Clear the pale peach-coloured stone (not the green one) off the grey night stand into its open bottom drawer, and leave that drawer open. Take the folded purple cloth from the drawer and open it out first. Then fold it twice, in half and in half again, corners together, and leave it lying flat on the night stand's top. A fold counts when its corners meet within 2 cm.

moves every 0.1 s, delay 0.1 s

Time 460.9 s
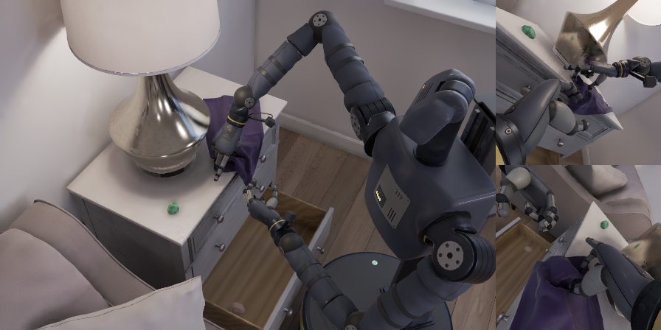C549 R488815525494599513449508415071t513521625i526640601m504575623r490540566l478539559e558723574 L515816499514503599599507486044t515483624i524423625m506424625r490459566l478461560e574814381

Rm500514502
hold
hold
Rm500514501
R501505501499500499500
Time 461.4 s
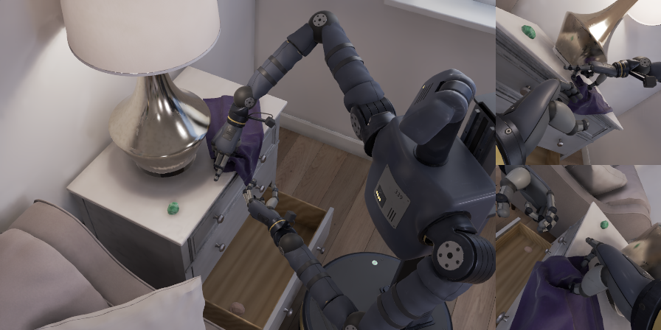C549 R487815525493599513449508415073t513521625i526640601m504579623r490540566l478539559e558723574 L515816499514503599599507486044t515483624i524423625m506424625r490459566l478461560e574814381

Rm499514501
R501505501499500500500m499513501
Rm499511501
Rm500508501
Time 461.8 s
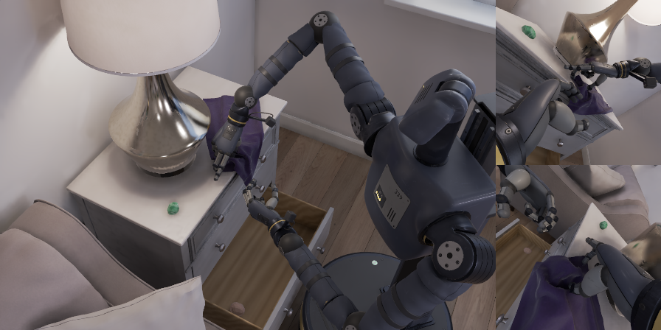C549 R488815525493599511448506415079t513521625i526640601m503590623r490540566l478539559e559723575 L515816499514503599599507486044t515483624i524423625m506424625r490459566l478461560e574814381

Rm501503502
Rm501498503
Rm502494503
R501506501m502494503
Rm502494503
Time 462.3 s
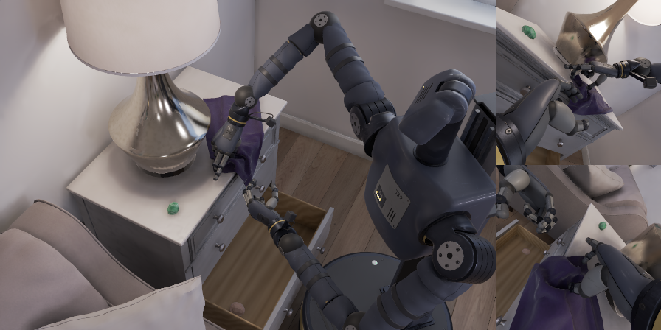C549 R487815525492599510448505415080t514520625i526640601m504589624r490540566l478539559e559723575 L515816499514503599599507486044t515483624i524423625m506424625r490459566l478461560e574814381

Rm501496503
Rm500499502
Rm499503502
Rm499506501
Rm498509500
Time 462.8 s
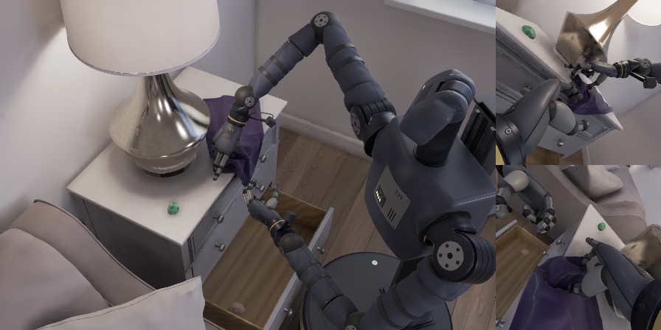C549 R487814524491599510448504415079t514520625i526640601m504588626r490540566l478539559e559724575 L515816499514503599599507486044t515483624i524423625m506424625r490459566l478461560e574814381

Rm498512499
Rm499513499
Rm500513500
R501506502m502509500
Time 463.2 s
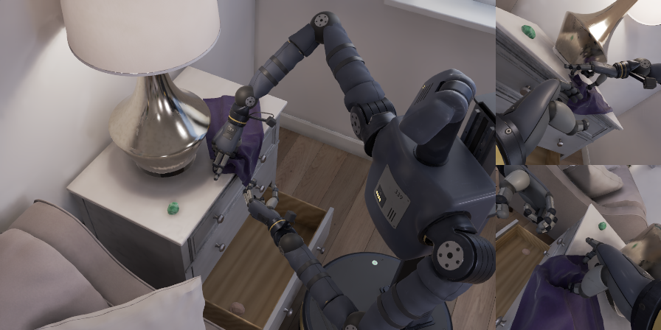C549 R487815525492599510448504415082t514520625i526640601m503593624r490540566l478539559e559724575 L515816499514503599599507486044t515483624i524423625m506424625r490459566l478461560e574814381

Rm503504502
Rm504499502
Rm504494503
R503506501500499498500m503494503
R503506502499499499500m502494503
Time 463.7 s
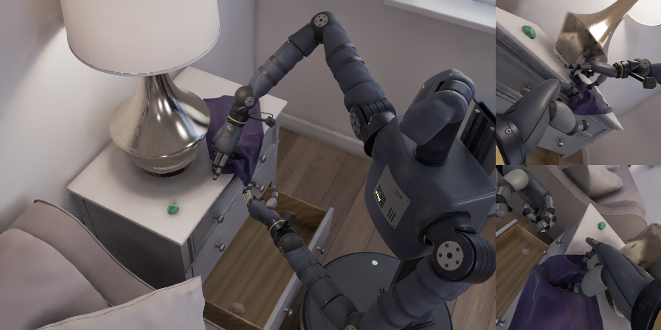C549 R487815525491599510448504415081t514520625i526640601m505592625r490540566l478539559e559724575 L515816499514503599599507486044t515483624i524423625m506424625r490459566l478461560e574814381

Rm500494502
Rm499495501
R503506502m498495500
Rm498496499
Rm498497498
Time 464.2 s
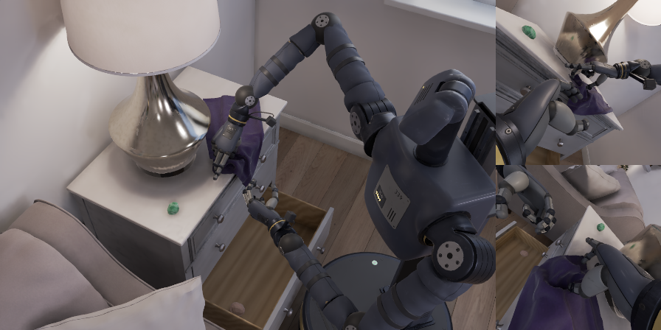C549 R487815524490599508449502414080t514520625i526640601m504590626r490540566l478539559e560725576 L515816499514503599599507486044t515483624i524423625m506424625r490459566l478461560e574814381

Rm499499498
Rm501503499
Rm501503501
hold
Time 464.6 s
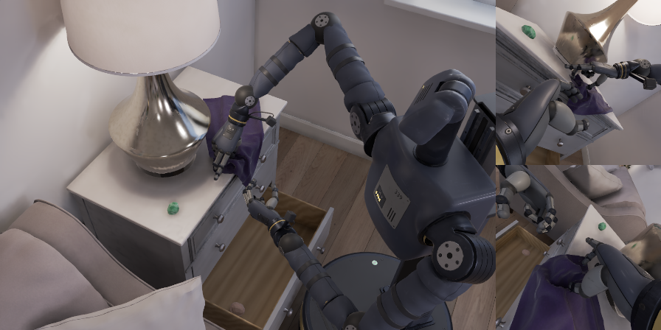C549 R487815525491599509449503414077t513522625i526640601m503588624r490540566l478539559e560724575 L515816499514503599599507486044t515483624i524423625m506424625r490459566l478461560e574814381

R501504501m501502502
Rm502503502
R501504501499500500500m503504502
R502503502495501502500
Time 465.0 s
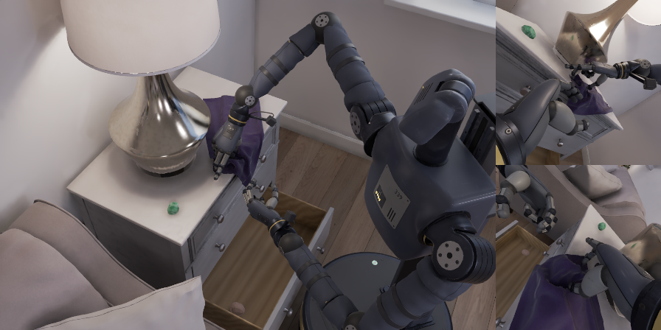C549 R487815525491599509449503414079t513521625i526640601m504589625r490540566l478539559e560724576 L515816499514503599599507486044t515483624i524423625m506424625r490459566l478461560e574814381

R503503503491502504500m502506501
R502502503489502506500m500502500
R502503503488502507500m498498499
R501503503488502507500
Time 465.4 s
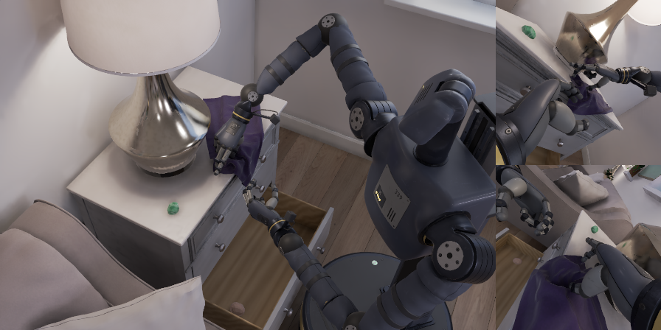C549 R488814526483599496447487416081t512521625i526640601m506594626r490540566l478539559e566727578 L515816499514503599599507486044t515483624i524423625m506424625r490459566l478461560e574814381

R499501499503499498500
Rm500499500
Rm500499500
hold
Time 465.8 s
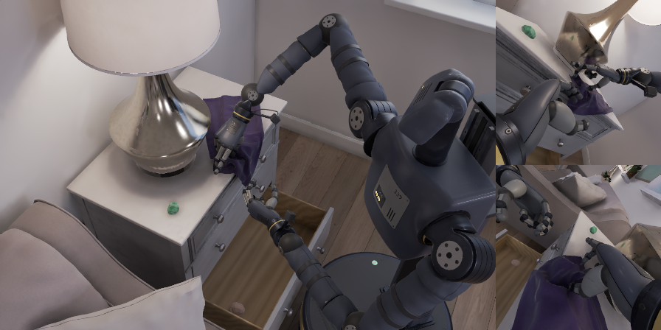C549 R488814526484599497447488416081t513520625i526640601m504591626r490540566l478539559e567727578 L515816499514503599599507486044t515483624i524423625m506424625r490459566l478461560e574814381

hold
R500501500498501501500
R500501501495501503500
R501501502492501505500
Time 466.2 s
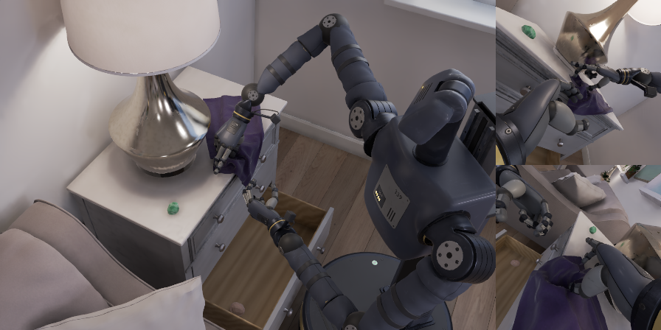C549 R488814526483598495446486417081t513520625i526640601m504591626r490540566l478539559e567727578 L515816499514503599599507486044t515483624i524423625m506424625r490459566l478461560e574814381

R501501502491502507500
R500503501492502506500
R499504500495501503500
R499504499498500501500
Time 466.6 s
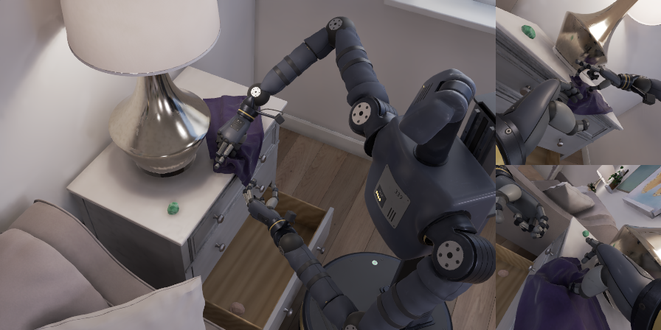C549 R488813526475595485446473420081t513520625i526640601m504591626r490540566l478539559e572731580 L515816499514503599599507486044t515483624i524423625m506424625r490459566l478461560e574814381

R499505499
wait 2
Rm500497500
Rm500489500
Rm499492502
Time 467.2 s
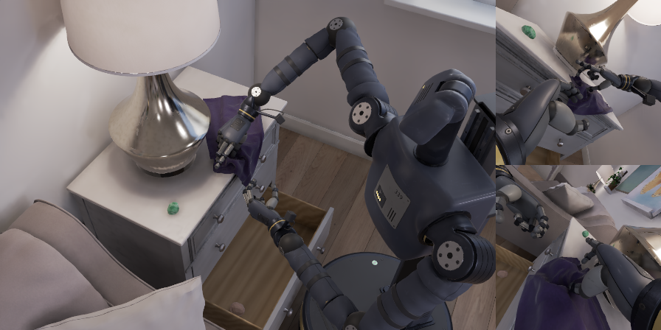C549 R488813526474595485446473420079t512520625i526640601m504589626r490540566l478539559e573732581 L515816499514503599599507486044t515483624i524423625m506424625r490459566l478461560e574814381

Rm499493502
Rm499492501
Rm500490500
Rm500490500
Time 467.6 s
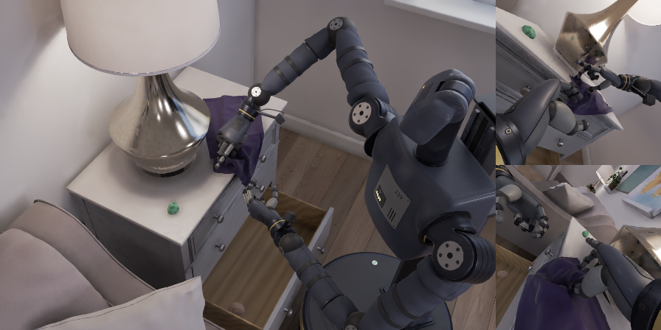C549 R488813526474595485446473420074t512520625i526640601m503577627r490540566l478539559e573732581 L515816499514503599599507486044t515483624i524423625m506424625r490459566l478461560e574814381

Rm501490499
Rm501490499
Rm500490498
hold
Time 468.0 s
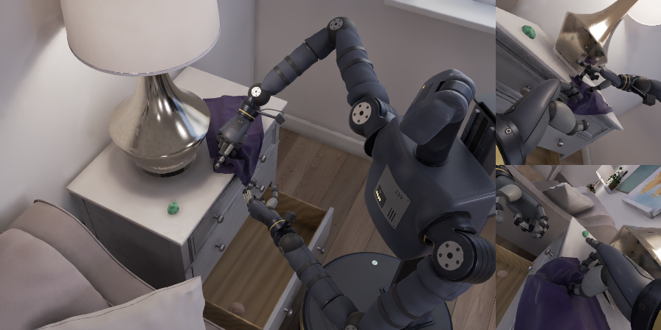C549 R488813527474595485446473420067t512520625i526640601m504564627r490540566l478539559e573732581 L515816499514503599599507486044t515483624i524423625m506424625r490459566l478461560e574814381

Rm500497499
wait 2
R498505499499500500500
R498505498503499498500
R497505497507499495500
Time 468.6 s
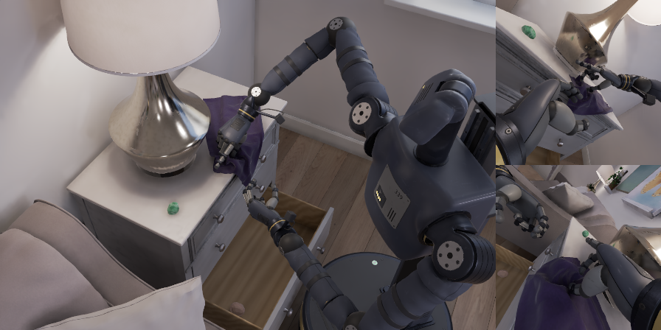C549 R488813527475596486446474420065t513520625i526640601m504560625r490540566l478539559e573732581 L515816499514503599599507486044t515483624i524423625m506424625r490459566l478461560e574814381

R497505496508499494500
R498505497508499494500
R498505498508499494500
R498505498508499494500
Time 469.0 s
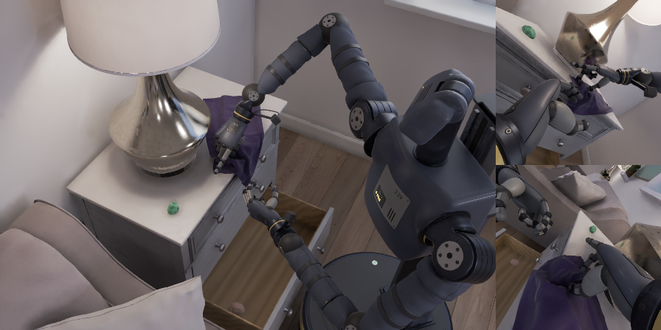C549 R488814526484599498446490417065t513521625i526640601m504560625r490540566l478539559e567727578 L515816499514503599599507486044t515483624i524423625m506424625r490459566l478461560e574814381

R499504498509499494500
R499504498508499495500
R499503498505499497500
R500503500
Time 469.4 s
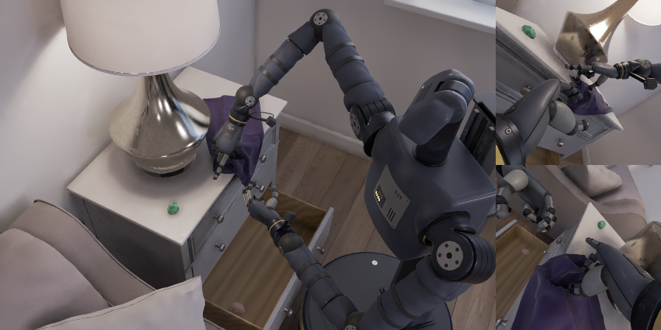C549 R487815525493599511447505416065t513520625i526640601m504559625r490540566l478539559e559721574 L515816499514503599599507486044t515483624i524423625m506424625r490459566l478461560e574814381

hold
R501503501
hold
hold
R500504500500500499500
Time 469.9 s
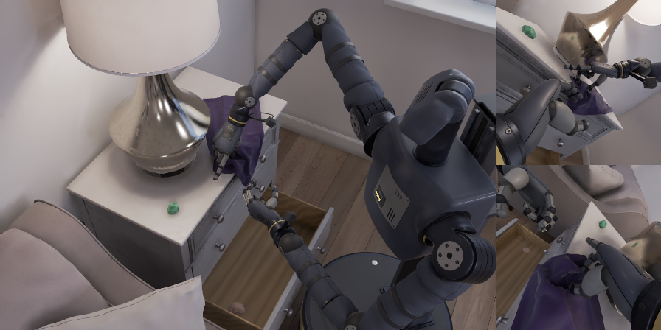C549 R487815525493599512447506415064t513520625i526640601m504559625r490540566l478539559e558720573 L515816499514503599599507486044t515483624i524423625m506424625r490459566l478461560e574814381

R500505500501499498500
R501505501502499498500
R501504501
R501504501m500503502
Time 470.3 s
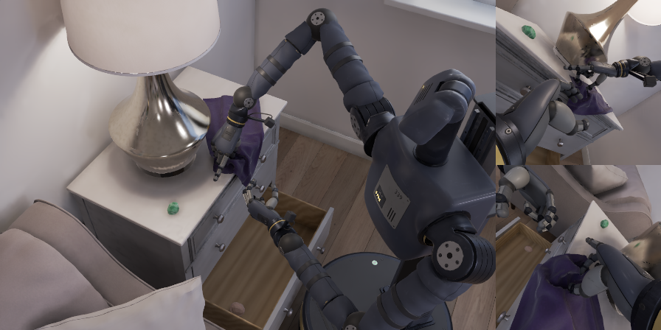C549 R487815525494599514448509415064t513520625i526640601m504558624r490540566l478539559e556719573 L515816499514503599599507486044t515483624i524423625m506424625r490459566l478461560e574814381

Rm500502501
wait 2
Rm500509501
hold
Rm500509501
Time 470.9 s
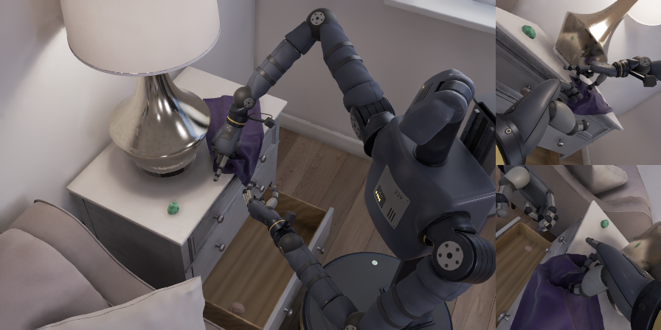C549 R487815525494599514448509415065t513520625i526640601m504561623r490540566l478539559e556719572 L515816499514503599599507486044t515483624i524423625m506424625r490459566l478461560e574814381

Rm500510502
Rm500511502
hold
hold
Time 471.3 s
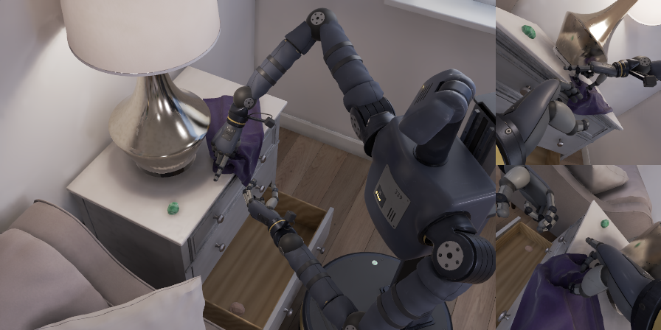C549 R488815525494599514448509415068t513521625i526640601m504566623r490540566l478539559e556719572 L515816499514503599599507486044t515483624i524423625m506424625r490459566l478461560e574814381

hold
hold
R501504500499497500500
R502504500498493501500
R502504501498493500500
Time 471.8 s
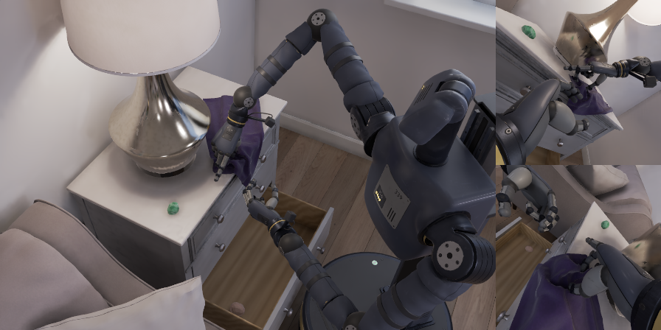C549 R488815525493599513450508414069t513520625i526640601m504569623r490540566l478539559e557720573 L515816499514503599599507486044t515483624i524423625m506424625r490459566l478461560e574814381

hold
hold
R501505500
hold
hold
